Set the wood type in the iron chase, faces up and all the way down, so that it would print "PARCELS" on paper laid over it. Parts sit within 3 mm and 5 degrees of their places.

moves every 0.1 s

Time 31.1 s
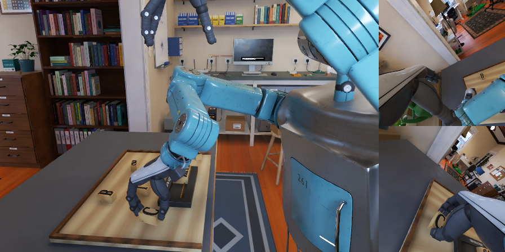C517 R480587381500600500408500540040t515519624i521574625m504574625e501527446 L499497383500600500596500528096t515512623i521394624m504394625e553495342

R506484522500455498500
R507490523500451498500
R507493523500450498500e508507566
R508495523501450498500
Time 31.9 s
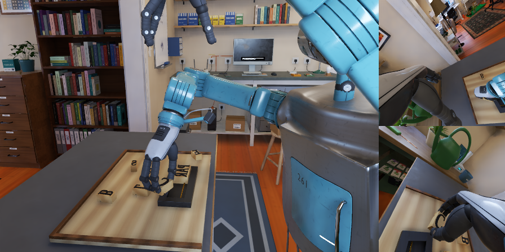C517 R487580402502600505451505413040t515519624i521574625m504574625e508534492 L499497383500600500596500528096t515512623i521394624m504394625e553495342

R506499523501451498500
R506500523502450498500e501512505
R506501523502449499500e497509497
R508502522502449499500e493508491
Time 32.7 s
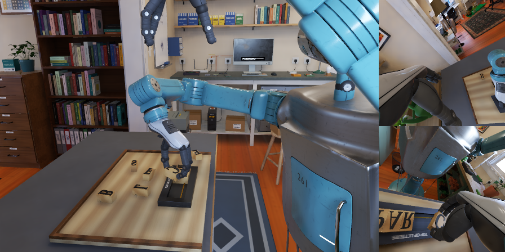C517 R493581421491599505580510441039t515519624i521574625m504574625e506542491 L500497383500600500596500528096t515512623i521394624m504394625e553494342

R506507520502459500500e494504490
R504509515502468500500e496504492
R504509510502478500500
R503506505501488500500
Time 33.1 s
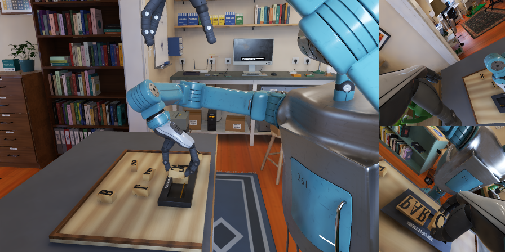C517 R495584427489599502598511485039t515519624i521574625m504574625e505543489 L500497383500600500596500528096t515512623i521394624m504394625e553494342

R501503502
hold
hold
R501506500
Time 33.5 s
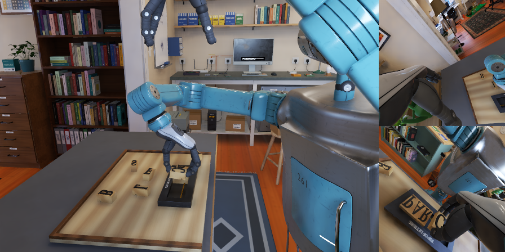C517 R495585428489599502599511489039t515519624i521574625m504574625e505544488 L499497383500600500596500528096t515512623i521394624m504394625e553495342

R502512501499500499500
R501514502
R501511503
R502507502500500499500
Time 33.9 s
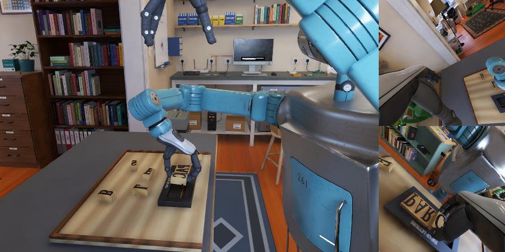C517 R495590428490599501599510488039t515519624i521574625m504574625e505546490 L499497383500600500596500528096t515512623i521394624m504394625e553495342

R502503502500500498500
R500502502499500495500
R499503502499500493500
R499504501499500494500
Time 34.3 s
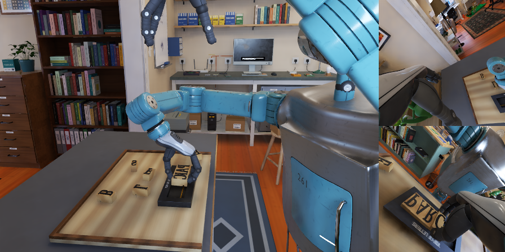C517 R496591429496600500599504488039t515519624i521573625m504574625e505548490 L499497383500600500596500528096t515512623i521394624m504394625e553494342

R499504501500500496500
hold
R500501500500500499500
hold
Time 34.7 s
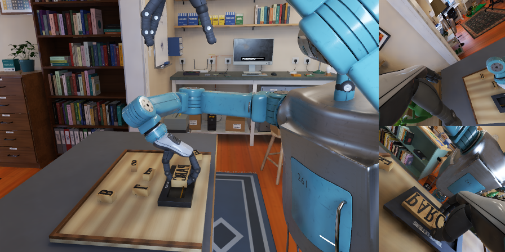C517 R495592429500600500599500488039t514519624i521573625m504574625e505549489 L499497383500600500596500528096t515512623i521394624m504394625e553494342

hold
Rt502515498i500492499m500495500
R500501501t501505500i500497500m500498500
Rt500499500i500501500m500501500
Rt500499500i500501500
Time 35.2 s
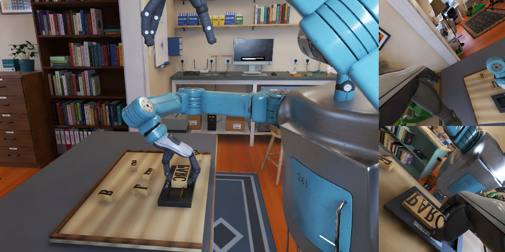C517 R495592429500600499599500488043t514517624i521574625m504575625e505549489 L500497383500600500596500528096t515512623i521394624m504394625e553494342

Rt500499500i500502500m500502500
Rt500498500i500502500m500503500
Rt500495500i500506500m500506500
Rt501492500i500509500m500507500
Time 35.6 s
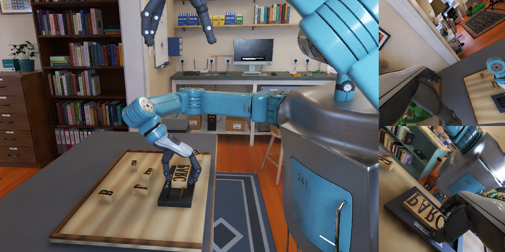C517 R495592429500600499599500488048t514515624i521577625m504578625e505549489 L499497383500600500596500528096t515512623i521394624m504394625e553494342

Rt501495500i500509500
Ri500507500
Ri500501500
Ri500498500
R500499500
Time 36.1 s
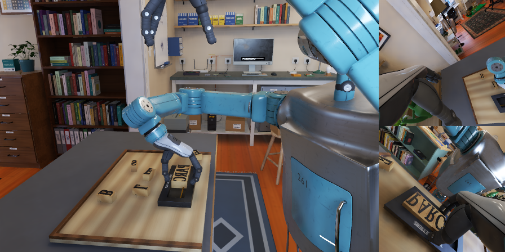C517 R495592429500600499599500488059t515510624i521585625m504583625e505549489 L499497383500600500596500528096t515512623i521394624m504394625e553494342

hold
R500497500
R500492500
R500486502500501500500
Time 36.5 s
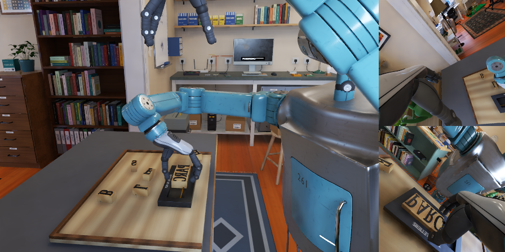C517 R496591429500600499599500488059t515510624i521584625m504583625e505548489 L499497383500600500596500528096t515512623i521394624m504394625e553495342

R502483509500505500500
R506483519500511500500e513490524
R510486535500520500500
R512490548500528500500
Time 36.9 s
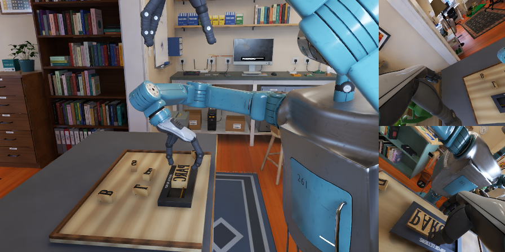C517 R498584437499600499596501472059t515510624i521584625m504583625e511545499 L499497383500600500596500528096t515512623i521394624m504394625e553495342

R514494554500532499500
R515496554500532499500
R514499553501532499500
R513502553501532500500
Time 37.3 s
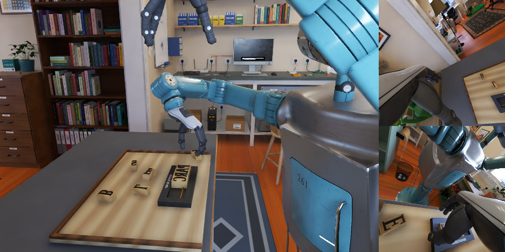C517 R504582463500600500569500427059t515510624i521584625m504583625e534547521 L499497383500600500596500528096t515512623i521394624m504394625e553495342

R512504550500529500500
R510504545500526500500
R508505535500520499500
R506506524501514499500
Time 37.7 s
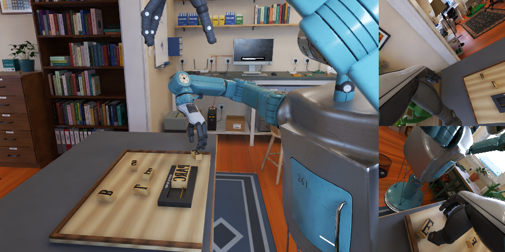C517 R509584480500600500540500408059t515510624i521584625m504583625e557548530 L500497383500600500596500528096t515512623i521394624m504394625e553495342

R503504512501507500500
hold
R500500500500500500500
hold
R500502500
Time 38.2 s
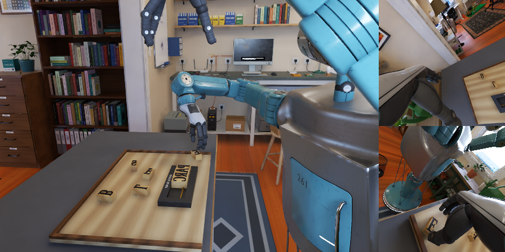C517 R509585482500600500536500407059t515510624i521584625m504583625e560548530 L499497383500600500596500528096t515512623i521394624m504394625e553495342

R499511500
R498520500
R498521501
R499516501
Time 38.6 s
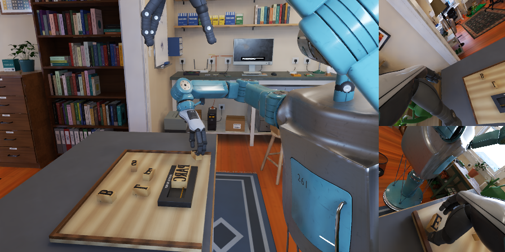C517 R509591482500600500536500407059t515510624i521584625m504583625e560548530 L499497383500600500596500528096t515512623i521394624m504394625e553495342

R500509501e501504501
hold
hold
hold
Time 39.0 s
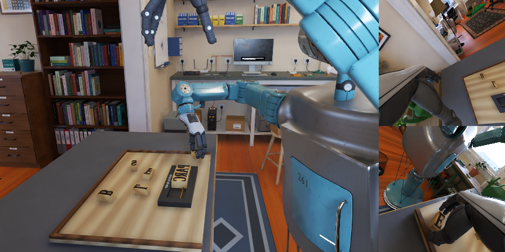C517 R509594482500600500536500407059t515510624i521584625m504583625e561549530 L500497383500600500596500528096t515512623i521394624m504394625e553494342

Rt500503500i500497500m500497500
R500501499t500509500i500492500m500492500
Rt500512500i500488500m500488500
Rt500507500i500493500m500493500
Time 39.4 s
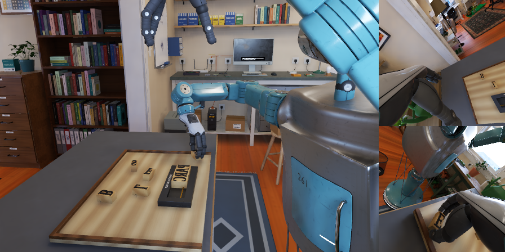C517 R509594482500600500536500407044t515517624i521576625m504576625e561549530 L499497383500600500596500528096t515512623i521394624m504394625e553494342

Rt500504500m500499500
R500498500t501511498i499495499m500499499
R500493499t501518496i499490498m500496498
R500487498
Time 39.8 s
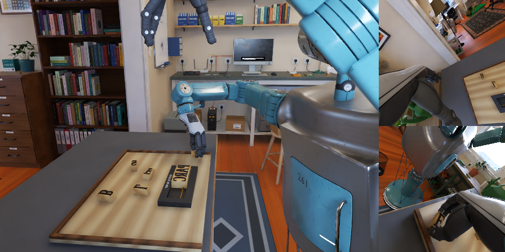C517 R509593482500600500536500407040t515520624i521575625m504575625e561549530 L499497383500600500596500528096t515512623i521394624m504394625e553494342

R499482494500498500500t501518496i500487497m500492498
R498479487501494500500
R494479472502485500500
R490480457502477501500m500493499
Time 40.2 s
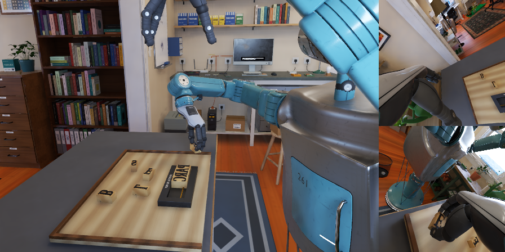C517 R508586478500600501542501409040t515520624i521574625m504574625e553548529 L500497383500600500596500528096t515512623i521394624m504394625e553494342

R487485448502473501500
R487490446502473502500
R488494445502473502500
R488497444501472502500
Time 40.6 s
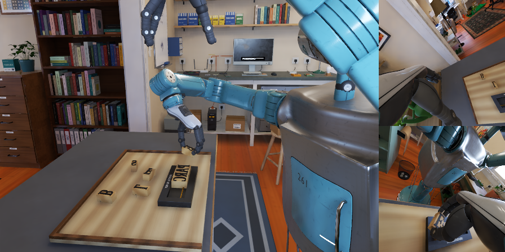C517 R502580457496600504573505432040t515519624i521574625m504574625e527545516 L499497383500600500596500528096t515512623i521394624m504394625e553494342

R488501445501472502500
R488504447501473503500e456493447
R489506451501475503500
R490508457501478503500
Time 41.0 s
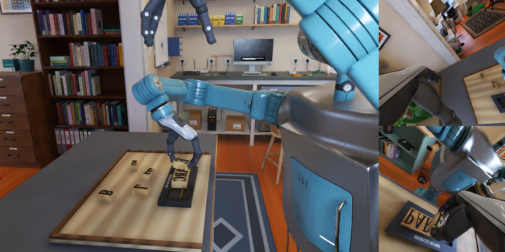C517 R497580434492600504594509467039t515520624i521574625m504574625e508543494 L499497383500600500596500528096t515512623i521394624m504394625e553495342

R493511469500483502500
R495513480500489502500
R498509491500495501500
hold
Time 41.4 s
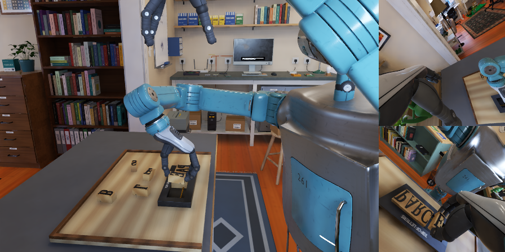C517 R494585422489599503599511488039t515520624i521574625m504574625e502544482 L499497383500600500596500528096t515512623i521394624m504394625e553495342

R500500500499500500500
hold
hold
R501505501499499500500
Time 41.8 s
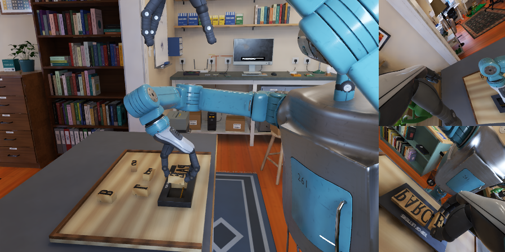C517 R494585422489599502599511488039t515520624i521574625m504574625e502545483 L499497383500600500596500528096t515512623i521394624m504394625e553495342

R501510501498497500500
R501512502
R501510503499499499500
R501506503
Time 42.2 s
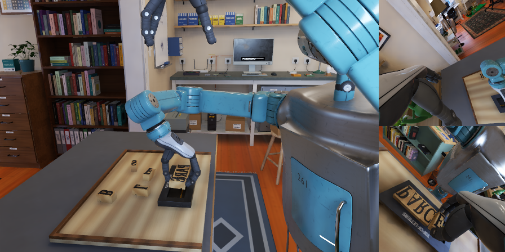C517 R495590422489599500599511491039t515520624i521574625m504574625e503547484 L499497383500600500596500528096t515512623i521394624m504394625e553495342

R502503503500500498500
R500502502499500495500
R498503502499500492500
R497504502499500493500
